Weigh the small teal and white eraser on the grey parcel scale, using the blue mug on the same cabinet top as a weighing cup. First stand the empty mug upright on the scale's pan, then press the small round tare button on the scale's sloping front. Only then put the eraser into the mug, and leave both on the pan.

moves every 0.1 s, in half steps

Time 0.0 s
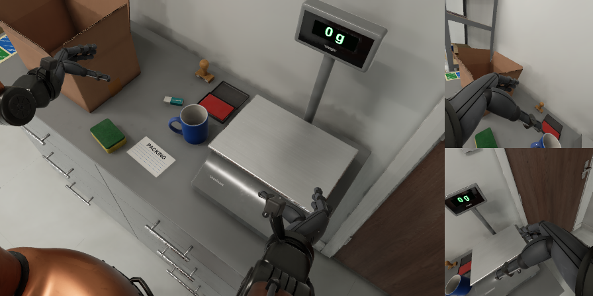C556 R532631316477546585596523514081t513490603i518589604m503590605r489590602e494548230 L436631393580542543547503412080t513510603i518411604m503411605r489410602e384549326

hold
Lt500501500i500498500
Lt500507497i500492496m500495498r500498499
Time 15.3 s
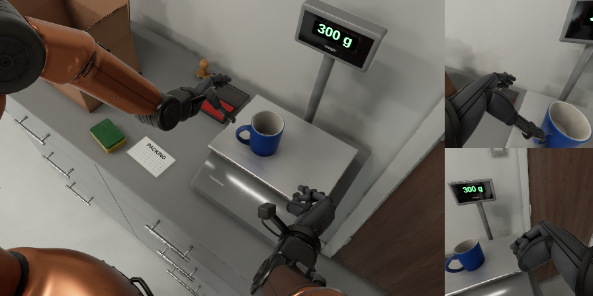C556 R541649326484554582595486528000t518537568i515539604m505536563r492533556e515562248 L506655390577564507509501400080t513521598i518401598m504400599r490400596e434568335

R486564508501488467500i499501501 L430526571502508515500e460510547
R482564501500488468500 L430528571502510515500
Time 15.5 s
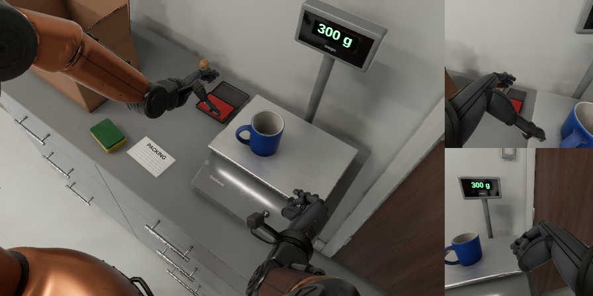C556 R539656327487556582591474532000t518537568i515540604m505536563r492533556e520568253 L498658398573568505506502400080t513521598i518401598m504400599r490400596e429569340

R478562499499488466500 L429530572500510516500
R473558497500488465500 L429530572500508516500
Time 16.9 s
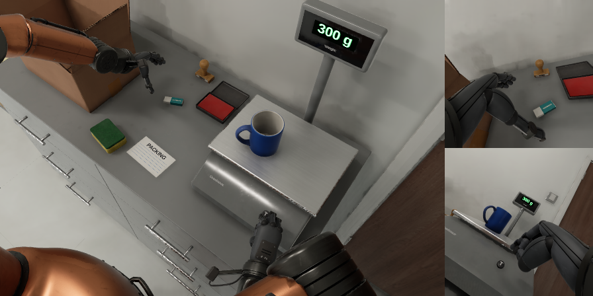C556 R526684328509558581537422551000t518537568i515539604m505536563r492533556e531605275 L455687438544589493485500401080t513521598i518401598m504400599r490400596e396598368

R504514507499496491500 L501528502501502506500
R500506504500498496500 L498516501
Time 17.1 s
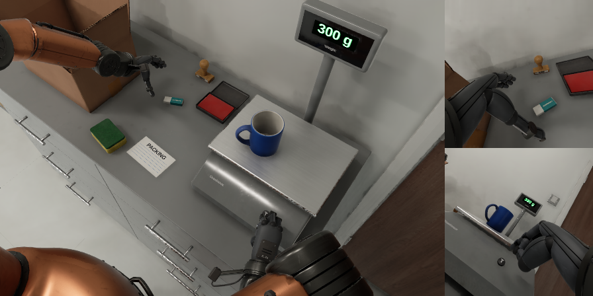C556 R527686328510558581533421552000t518537568i515539604m505536563r492533556e531607276 L455690439542590493484500401080t513521598i518401598m504400599r490400596e397601369

R500500500
Re498500504
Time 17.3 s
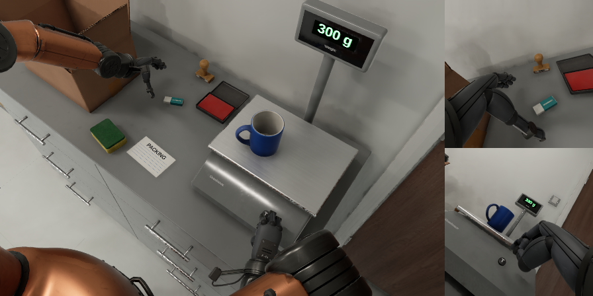C556 R527686329510558581532421552000t518537568i515539604m505536563r492533556e531607276 L455691439542591493484500401080t513521598i518401598m504400599r490400596e397601369

hold
hold
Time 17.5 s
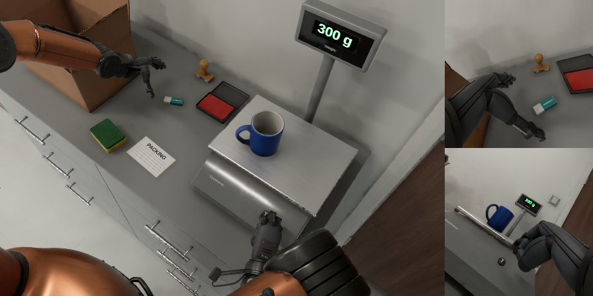C556 R527686329510557581532421552000t518537568i515539604m505536563r492533556e531607276 L455691439542591493484500401080t513521598i518401598m504400599r490400596e398601369

hold
hold
L501498497
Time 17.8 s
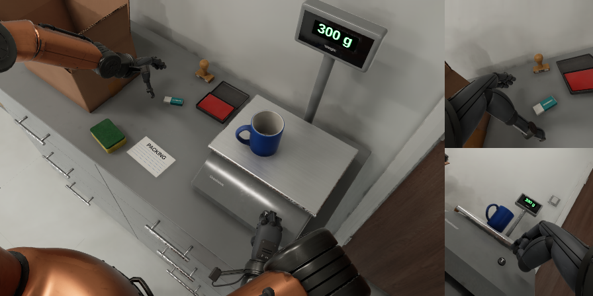C556 R527686328510558581532421552000t518537568i515539604m505536563r492533556e531607276 L455691439542591493484500401080t513521598i518401598m504400599r490400596e398601369

hold
hold
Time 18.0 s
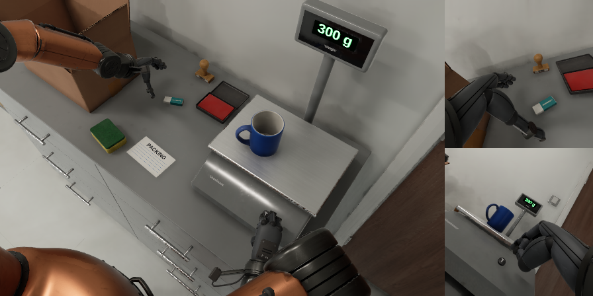C556 R527686329510558581532421552000t518537568i515539604m505536563r492533556e531607276 L455691438542591493484500401080t513521598i518401598m504400599r490400596e398600369

hold
R507514512
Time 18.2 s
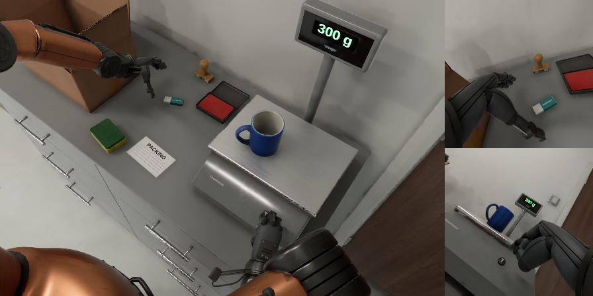C556 R527686329510558581532421552000t518537568i515539604m505536563r492533556e531607276 L455691438542591493484500401080t513521598i518401598m504400599r490400596e398600369

R511530523
R514536524
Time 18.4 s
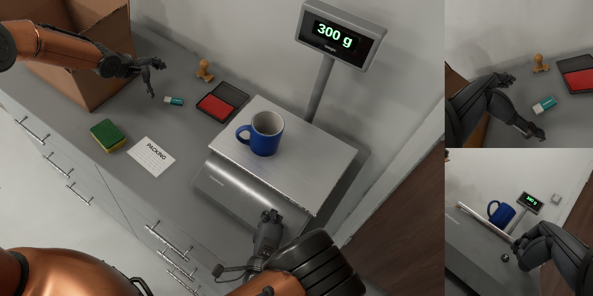C556 R529690332510558581532421552000t518537568i515539604m505536563r492533556e531610277 L455691438542591493484500401080t513521598i518401598m504400599r490400596e398601369

R514534520 L500498500
R510526513
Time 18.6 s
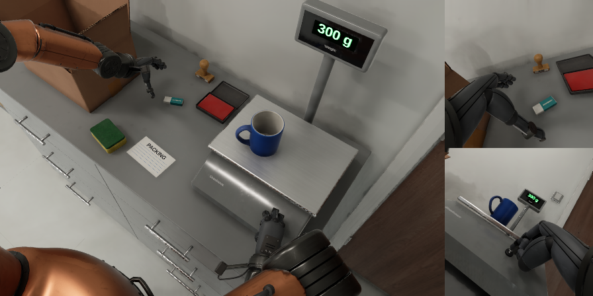C556 R530694334510558581532421552000t518537568i515539604m505536563r492533556e531614278 L455691438542591494484500401080t513521598i518401598m504400599r490400596e398600368

R504518507
R502510503
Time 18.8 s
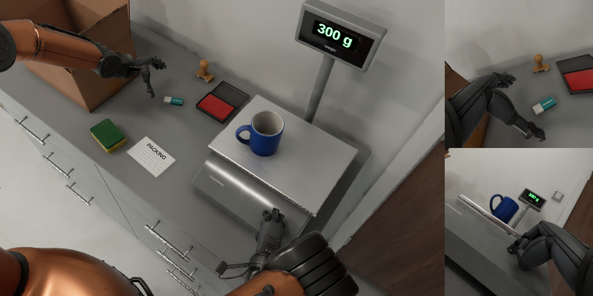C556 R530695334510557581532421552000t518537568i515539604m505536563r492533556e531615278 L455691438542591494484500401080t513521598i518401598m504400599r490400596e398600368

R500504500
R494488494i500502501
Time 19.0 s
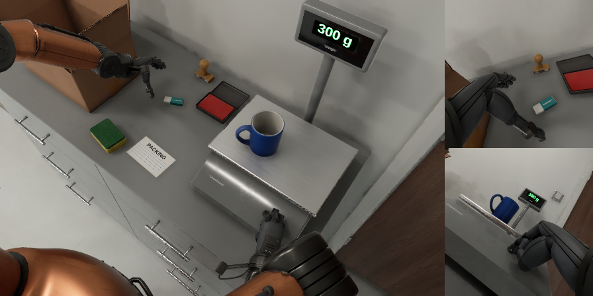C556 R530695334510557581532421552000t518537568i515540604m505536563r492533556e531616278 L455691438542591494484500401080t513521598i518401598m504400599r490400596e398600368

R487470487
R483454480
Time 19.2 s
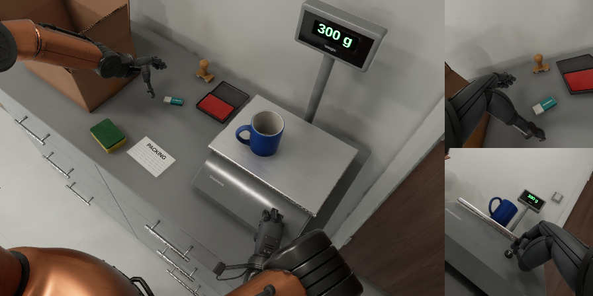C556 R529691332510558581533421552000t518537568i515541605m505536563r492533556e531613278 L455691439542591493484500401080t513521598i518401598m504400599r490400596e398600369

R481448476i500499500
R482450478i500499500e494454494
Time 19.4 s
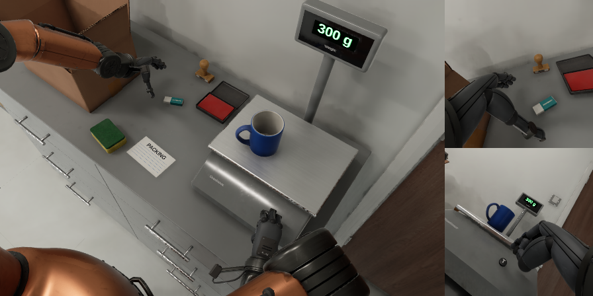C556 R527687330510558581532421552000t518537568i515541605m505536563r492533556e531607276 L455691438542591493484500401080t513521598i518401598m504400599r490400596e398600369

R484460481 L500500500
R491476489
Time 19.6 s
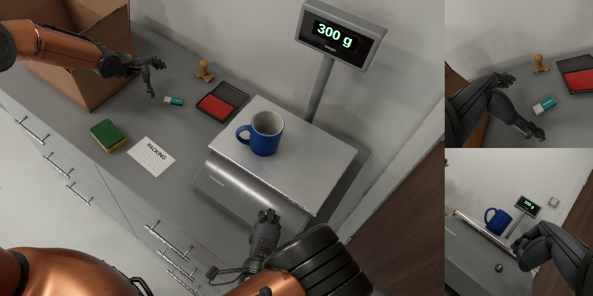C556 R526682328510558581533421552000t518537568i515540605m505536563r492533556e530603276 L455691438542591493484500401080t513521598i518401598m504400599r490400596e398600369

hold
hold
hold
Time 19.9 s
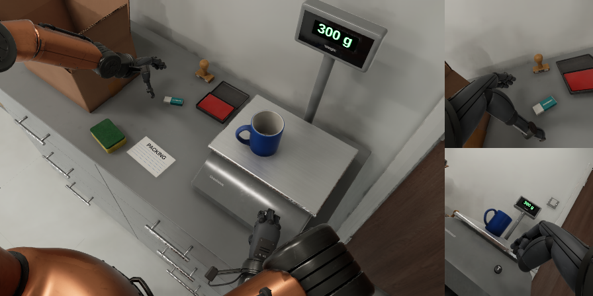C556 R525681328510558581532421552000t518537568i515540605m505536563r492533556e530602276 L455691438542591493484500401080t513521598i518401598m504400599r490400596e398601369

Lm500501500
Lt500498501i498503502m500513502r499508503
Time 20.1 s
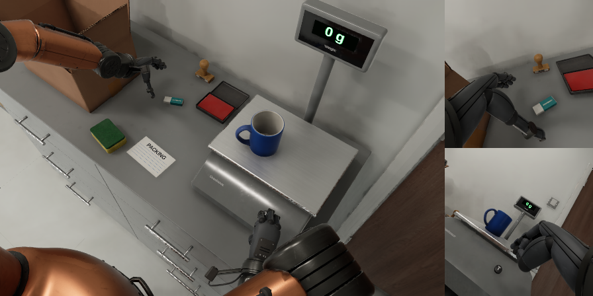C556 R525681328510558581532421552000t518537568i515540605m505536563r492533556e530602276 L455691438542591493484500401080t513520598i518401598m504400599r490400596e398600369

Lt500495503i496506504m500545494r499536502
Lt501492505i496508505m501557474r501561481
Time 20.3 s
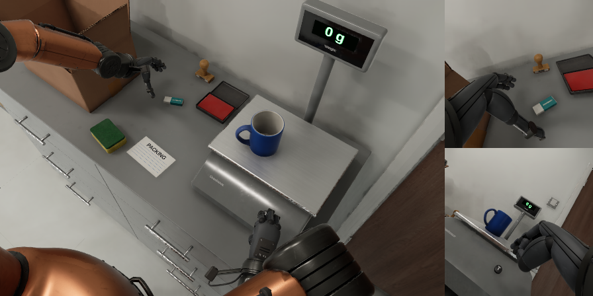C556 R525681328510558581532421552000t518537568i515540605m505536563r492533556e530602276 L455691438542591493484500401080t513519598i517402599m504409601r489405598e398600369

Lt502492504i497508504m502544463r502552463
Lt500494502m501519475r503528463
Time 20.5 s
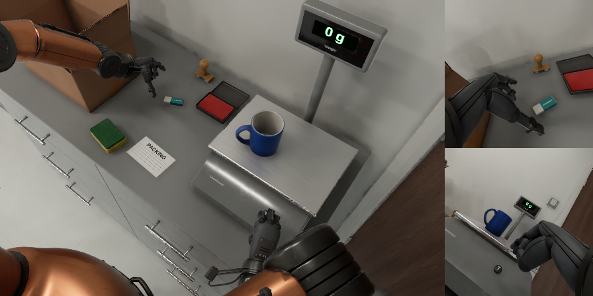C556 R525681328510558581532421552000t518537568i515540605m505536563r492533556e530602276 L455691438542591493484500401067t514513602i514409603m504459576r490460579e398600369

Lt499497501m501504490
Lm500501495r500501493
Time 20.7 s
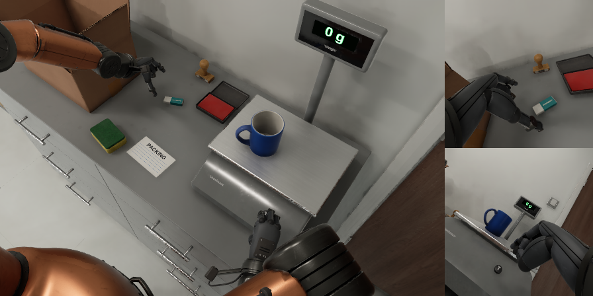C556 R525681328510558581532421552000t518537568i515540605m505536563r492533556e530602276 L455691438542591493484500401061t513511603i513411604m505463567r492466561e398600369

Lr500500495
hold
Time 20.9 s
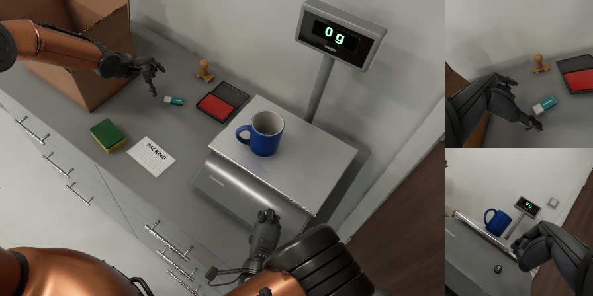C556 R525681328510558581532421552000t518537568i515540605m505536563r492533556e530602276 L455691438542591493484500401061t513511603i513411604m505463564r491466558e398600369

Lr500500497
Lm500500499
hold
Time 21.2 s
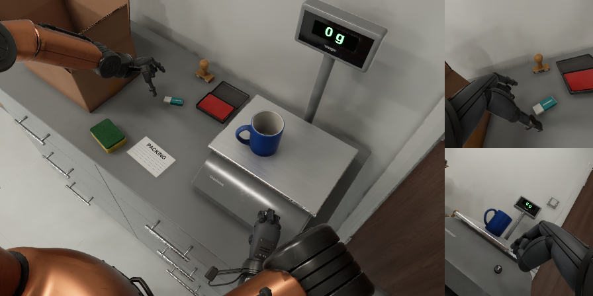C556 R525681328510558581532421552000t518537568i515540605m505536563r492533556e530602276 L455691438542591493484500401060t513510603i513411604m505463562r491466555e398600369

hold
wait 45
R510494489 L502514499500502500500t500484501i500517501
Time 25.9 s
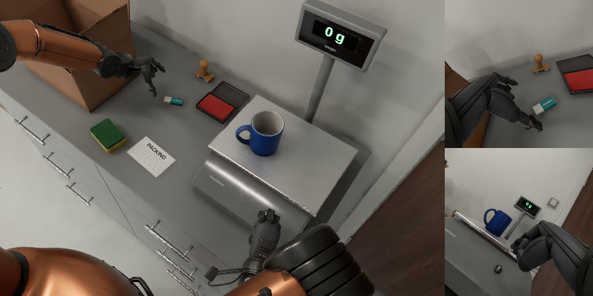C556 R525681328510558581532421552000t518537568i515540605m505536563r492533556e530602276 L455691438542591493484500401059t513510603i513412604m505463562r491466555e398600369

R525490479 L506530499
R539486468 L508544498t500487500i500514500
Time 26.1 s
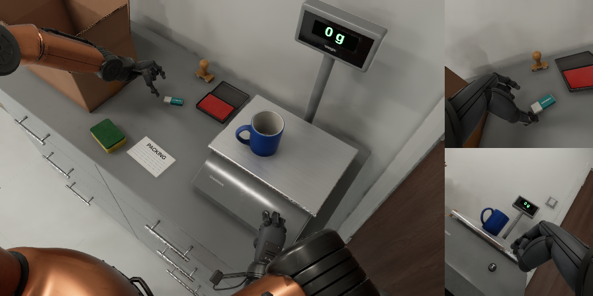C556 R528680326510558581532421552000t518537568i515540605m505536563r492533556e530601274 L456694438542591493483500401041t513498605i513425605m505463562r491466555e398603369

R548482460 L510548497500502500500t500490500i500506500
R559476451 L510548497i500506500
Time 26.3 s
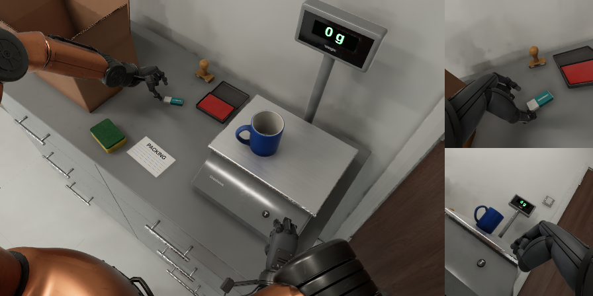C556 R534678320510558581532421552000t518537568i515540605m505536563r492533556e531599270 L457701438542591492482500402032t513491604i513430605m505463562r491466555e399608370

R565474448 L509542499t500490500i500510500m500500499
R566474450 L506536499t500498500i500502500m501500500
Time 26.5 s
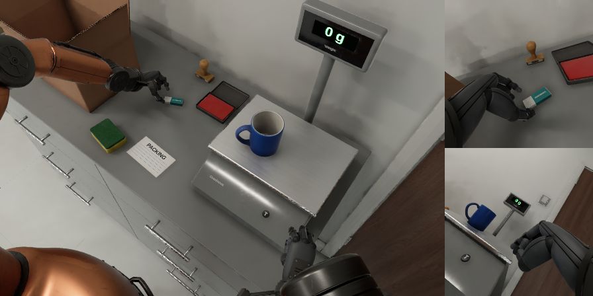C556 R542675315510558581532421552000t518537568i515540605m505536563r492533556e532595265 L458705438542591492482500402024t513487605i513436605m505463562r491466555e400612370

R561474455 L503530498t501489499i501511499m500500499r500500499
R557474459e499480475 L502522499t500502500i500497500m500500501r501500500
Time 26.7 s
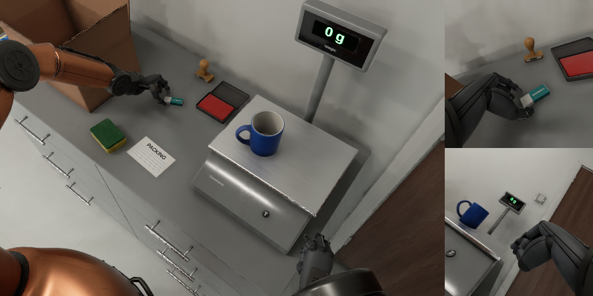C556 R549672310510558581532421552000t518537568i515540605m505536563r492533556e533593261 L459708438542591492482500402018t513483604i513440605m505463562r492466555e401615371

R550476463 L500516500r500500501
R538480466 Lr500500501
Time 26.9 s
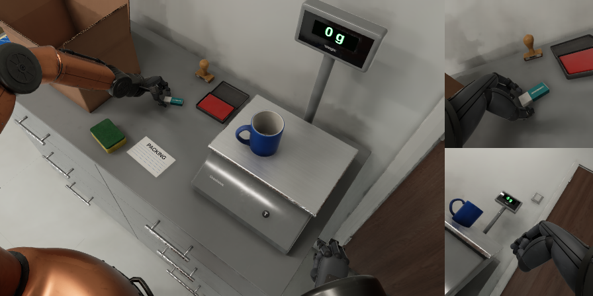C556 R553671308510558581532421552000t518537568i515540605m505536563r492533556e533591259 L459709438542591492482500402023t513486604i513436605m505463562r492466555e402617371

R532480467
R525484476
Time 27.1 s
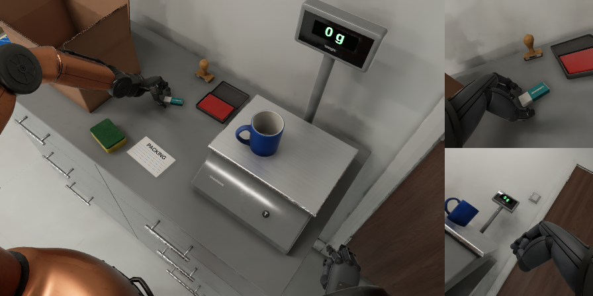C556 R557668303510558581532421552000t518537568i515540605m505536563r492533556e533589256 L459710438542591493482500402026t513488605i513433605m505463563r492466556e401617371

R519486482
R511492491
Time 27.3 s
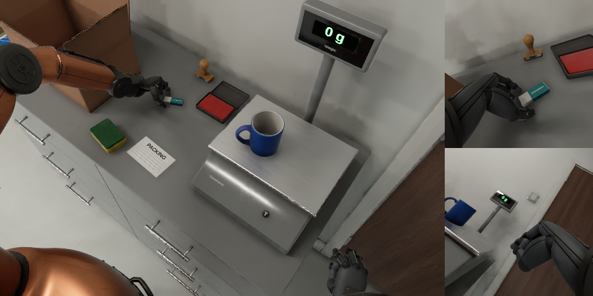C556 R559667302510558581532421552000t518537568i515540605m505536563r492533556e533589255 L459710438542591493482500402027t513488605i513433605m505463563r492466556e401617371

hold
R500500500
hold
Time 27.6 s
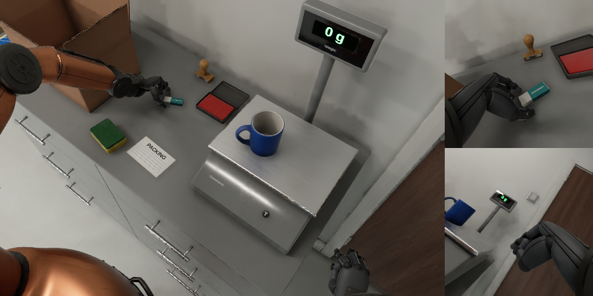C556 R559667302510558581532421552000t518537568i515540605m505536563r492533556e533588255 L459710438542591493482500402027t513488605i513433605m505463563r492466556e402617371

Lt500494500i500505500
hold
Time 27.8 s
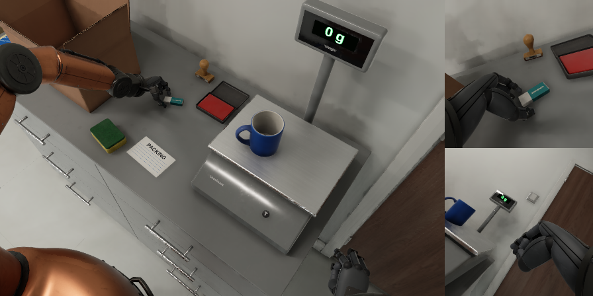C556 R559667302510558581532421552000t518537568i515540605m505536563r492533556e533588255 L459710438542591493482500402023t513485605i513436605m505463563r492466556e402617371

Li500505500
Lt500495500i500504500
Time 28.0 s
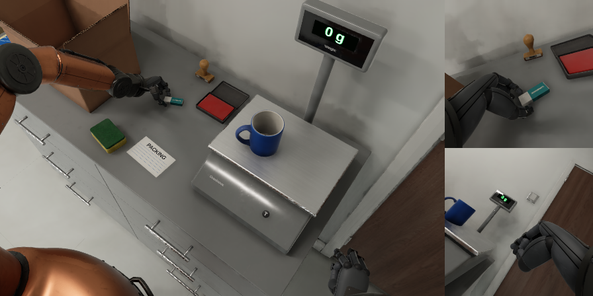C556 R559667302510558581532421552000t518537568i515540605m505536563r492533556e533588255 L459710438542591493482500402019t513483605i513438605m505463563r492466556e402617371

Li500504500
Lt500496500i500504500
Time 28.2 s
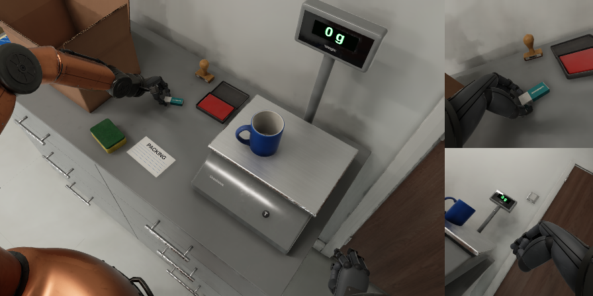C556 R559667302510558581532421552000t518537568i515540605m505536563r492533556e533588255 L459710438542591493482500402015t513480605i513441605m505463563r492466556e402617371

Lt500496500i500504500
Lt500495500i500504500
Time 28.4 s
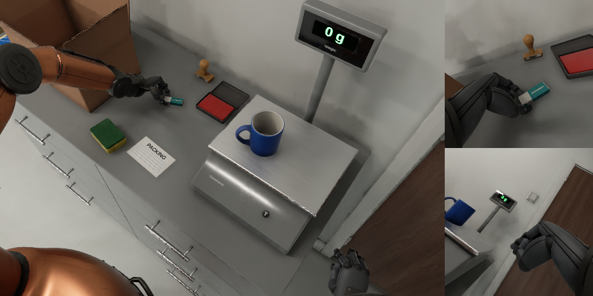C556 R559667302510558581532421552000t518537568i515540605m505536563r492533556e533588255 L459710438542591493482500402011t513478605i513443605m505463563r492466556e402617371

Li500504500
Li500502500
Lt500495498i500505498m500500499r500500499
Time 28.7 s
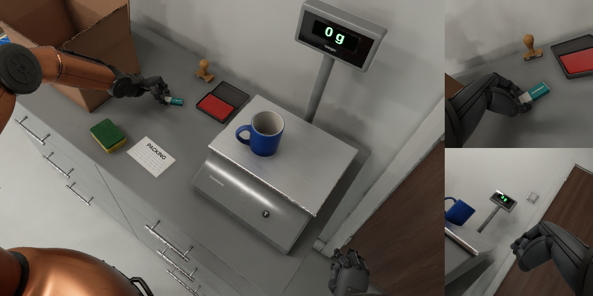C556 R559667302510558581532421552000t518537568i515540605m505536563r492533556e533588255 L459710438542591493482500402010t513476605i513444606m505463563r492466556e401617371

Lt501488496i502511496m500500497r500500497
Lt501483494i502516494
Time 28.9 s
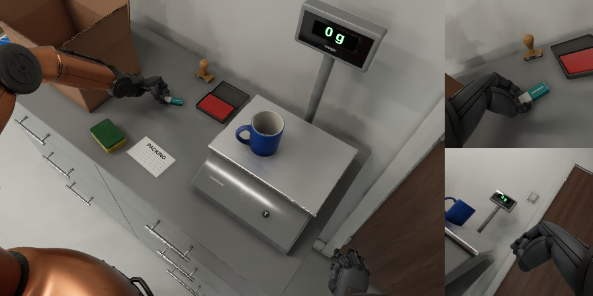C556 R559667302510558581532421552000t518537568i515540605m505536563r492533556e533588255 L459710438542591493482500402008t513475604i513445605m505463562r492466555e401617371

Lt501484495i502515496m500500497r500500497
Lm500500497
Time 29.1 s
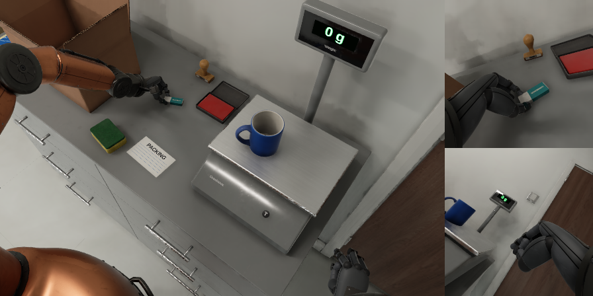C556 R559667302510558581532421552000t518537568i515540605m505536563r492533556e533588255 L459710438542591493482500402008t513475604i513445605m505463560r492466553e402617371

Lr500500498
Li502515495m500500497r500500498
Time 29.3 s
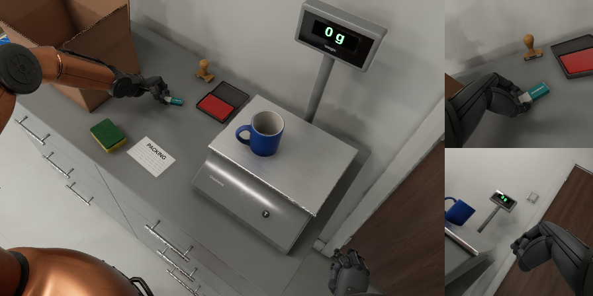C556 R559667302510558581532421552000t518537568i515540605m505536563r492533556e533588255 L459710438542591493482500402008t513475604i513446605m505463558r492466552e402617371

L500498500
L502486499m500500497r500500498
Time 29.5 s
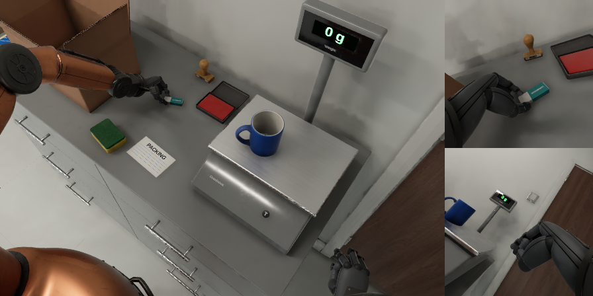C556 R559667302510558581532421552000t518537568i515540605m505536563r492533556e533588255 L459710438542591493482500402008t513475604i513446605m505463556r492466550e402617371

L503472501
L503456501
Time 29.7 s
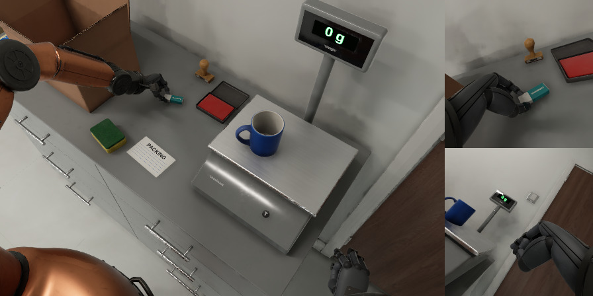C556 R559667302510558581532421552000t518537568i515540605m505536563r492533556e533588255 L459706438542591493482500402008t513475604i513446605m505463554r492466549e402614370

L503446498m500499498r500499498
L506434494
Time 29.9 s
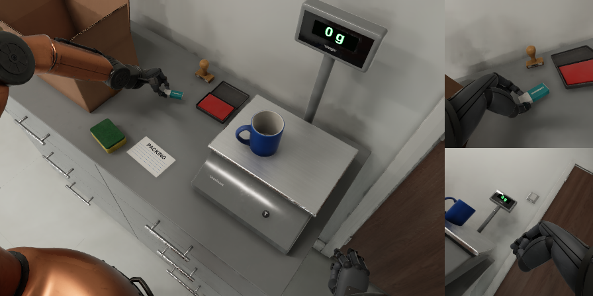C556 R559667302510558581532421552000t518537568i515540605m505536563r492533556e533588255 L459701438542591493482500402008t513475604i513446605m505463554r492466549e401609370

L509430492
L510434489
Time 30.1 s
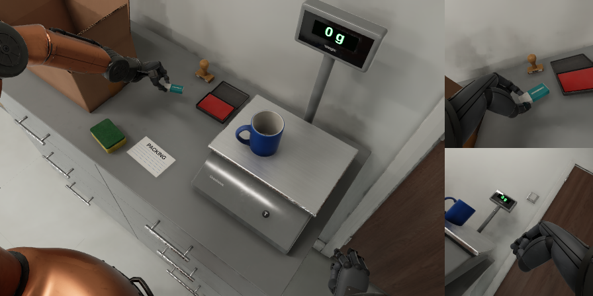C556 R559667302510558581532421552000t518537568i515540605m505536563r492533556e533588255 L461692437542591493482500402008t513475604i513446605m505462553r492465547e402603369

L511446487r500499499
L511456487
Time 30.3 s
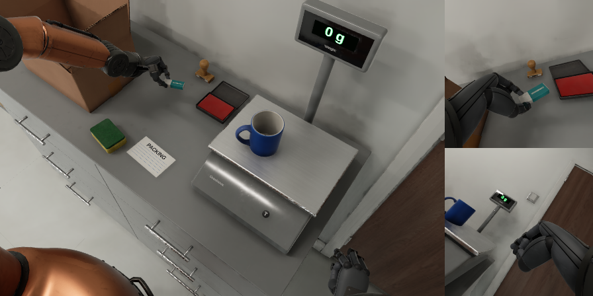C556 R559667302510558581532421552000t518537568i515540605m505536563r492533556e533588255 L462687436542591493482500402008t513475604i513446605m505462553r492465547e402598367

L509466488
L505478492
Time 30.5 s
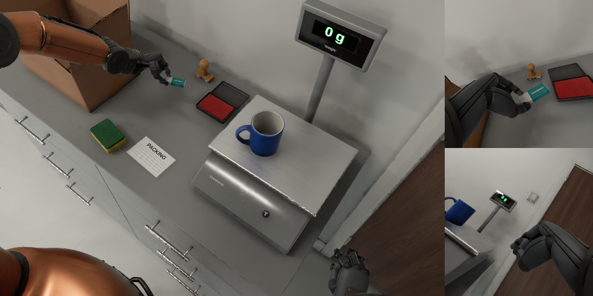C556 R559667302510558581532421552000t518537568i515540605m505536563r492533556e533588255 L463684434542591493482500402008t513475604i513446605m505462553r492464547e403594366

L501492497
hold
hold
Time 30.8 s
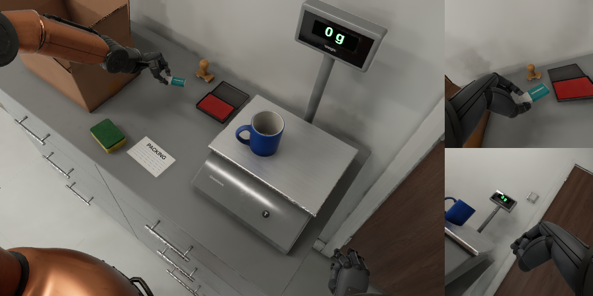C556 R559667302510558581532421552000t518537568i515540605m505536563r492533556e533588255 L463683434542591493482500402008t513475604i513446605m505462553r492464547e403593366

L508490493505506504500
L514478485511512507500
